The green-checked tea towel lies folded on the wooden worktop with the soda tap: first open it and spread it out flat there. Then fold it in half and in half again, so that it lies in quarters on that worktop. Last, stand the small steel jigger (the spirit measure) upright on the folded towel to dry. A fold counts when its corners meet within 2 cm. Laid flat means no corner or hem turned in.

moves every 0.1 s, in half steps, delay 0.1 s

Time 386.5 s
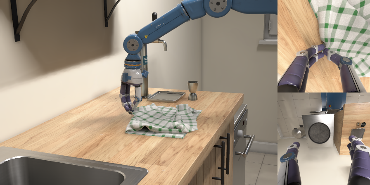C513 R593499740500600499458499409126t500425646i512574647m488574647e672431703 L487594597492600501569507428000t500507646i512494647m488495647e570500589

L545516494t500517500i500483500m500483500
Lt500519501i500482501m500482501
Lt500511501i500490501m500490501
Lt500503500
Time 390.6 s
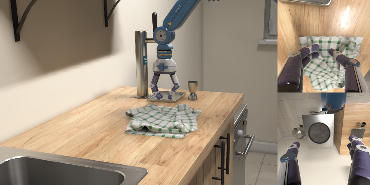C513 R593499740500600499458499409126t500425646i512574647m488574647e672431703 L520591619499600498593500463025t500521645i512479647m488479646e578473598

L506532499t500501500
L505522496
L505510496
hold
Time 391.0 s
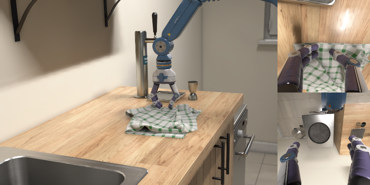C513 R593499740500600499458499409126t500425646i512574647m488574647e672431703 L520600620500600500593500463027t500523646i512479647m488478647e576479600

Li500499500
Lm500499500
Lt500495500i500504500m500505500
L503502495
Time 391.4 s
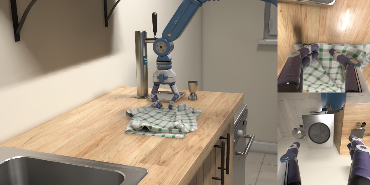C513 R594499740500600499458499409126t500425646i512574647m488574647e672431703 L520600620500600501593500463027t500523645i512479646m488479647e575479600

L502502497m500505500
L499502497t500495500i500504500m500506500
L498502496t500495500i500504500m500506500
L497502498t500495500i500504500m500506500
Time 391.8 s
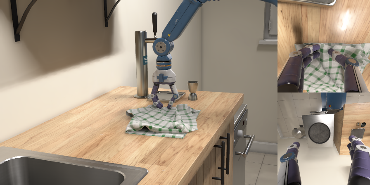C513 R594499740500600499458499409126t500425646i512574647m488574647e672431703 L520600621500600501593500463019t500519646i512483646m488483647e575479601

L497502498t500494500i500504501m500506500
L497502498t500494500i500504501m500506500
L497502498i500504500m500506499
L497502498i500505500m500507500
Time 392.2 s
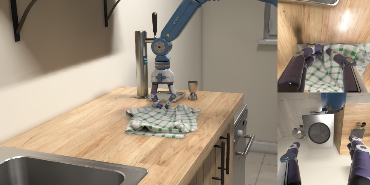C513 R594499740500600499458499409126t500425646i512574647m488574647e672431703 L519600621500600500593500463009t500514646i512488647m488489647e575480601

L497502498t500499499i500506499m500506499
L498502496i500505500m500506500
L498502496i500505500m500507499
Li500505500
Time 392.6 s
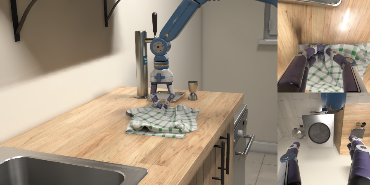C513 R594499740500600499458499409126t500425646i512574647m488574647e672431703 L518600622500600500593500463004t500514646i512493647m488494647e575481602

Lt500498499i500505500
Lt500494498i500503499m500505498
Lt500485494i500509495m500512494
Lt500477489i500514492m500518491
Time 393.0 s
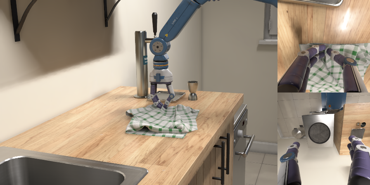C513 R594499740500600499458499409126t500425646i512574647m488574647e672431703 L517600622500600501593500463002t500516646i512497647m488497648e575481602

Lt500477488i500515492m500518490
Li500514492
L503500495
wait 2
L501494496
L499486497
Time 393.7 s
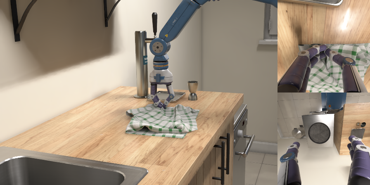C513 R594499740500600499458499409126t500425646i512574647m488574647e672431703 L517600622500600500593500463000t500511645i512499645m488500646e575481602

L497480498
L496476499
L490478501
L487484501
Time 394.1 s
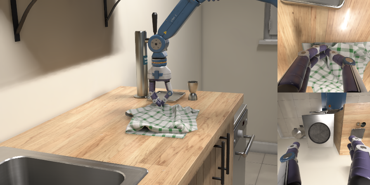C513 R593499740500600499458499409126t500425646i512574647m488574647e672431703 L515596622500600500593500463000t500511645i512499645m488500646e575480601

L486488503
L483490503
L483494503
L486500503
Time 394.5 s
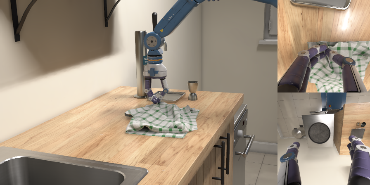C513 R593499740500600499458499409126t500425646i512574647m488574647e672431703 L511594624500600500593500463000t500511645i512499645m488500646e575482602

L492508502
L494510501
L498512499
L498508499500500500500
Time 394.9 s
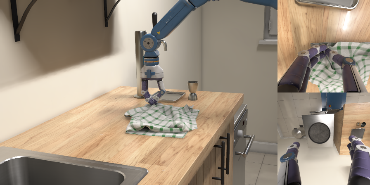C513 R593499740500600499458499409126t500425646i512574647m488574647e672431703 L508596625500600500593500463000t500511645i512499645m488500646e574486604

L504506498
hold
hold
hold
hold
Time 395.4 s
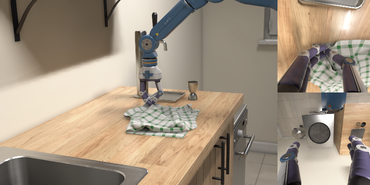C513 R593499740500600499458499409126t500425646i512574647m488574647e672431703 L507597626500600501593500463000t500511645i512499645m488500646e574488605

L516504491
L518506491
L518508491
L518506491
L518506491
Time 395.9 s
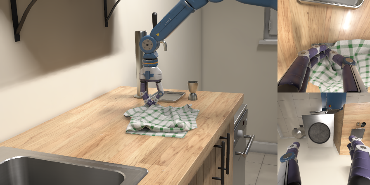C513 R593499740500600499458499409126t500425646i512574647m488574647e672431703 L507598625500600501593501463000t500511645i512499645m488500646e574488604

hold
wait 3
Lt500482490i500511493m500513492
Lt500493496i500498498m500500497
Lt500507500i500484501m500484500
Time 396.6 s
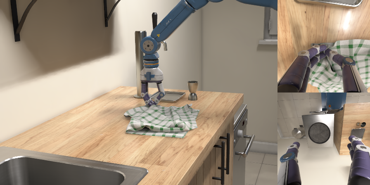C513 R593499740500600499458499409126t500425646i512574647m488574647e672431703 L508598625500600501593500463000t500511645i512499645m488500646e574488604

Lt500513501i500480502m500479501
Lt500515502i500480502m500478501
Lt500509501i500489501m500488501
Lt500503500i500496500m500496500
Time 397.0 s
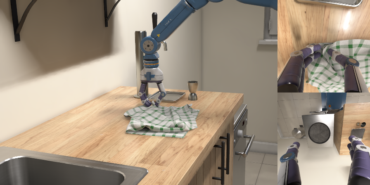C513 R593499740500600499458499409126t500425646i512574647m488574647e672431703 L508598625500600501593500463022t500521645i512482646m488482646e574488604

hold
Lt500499500
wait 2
L511484495t500511500i500489500m500490500
L512468493
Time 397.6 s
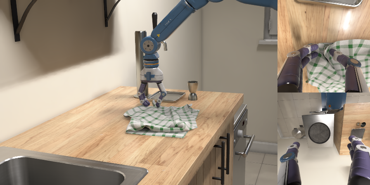C513 R593499740500600499458499409126t500425646i512574647m488574647e672431703 L508598625500600501593500463029t500523645i512478646m488477646e574488604

L516456491497500501500m500491500
L524454485497502501500t500504500
L543460476497506501500
L560470465494510501500
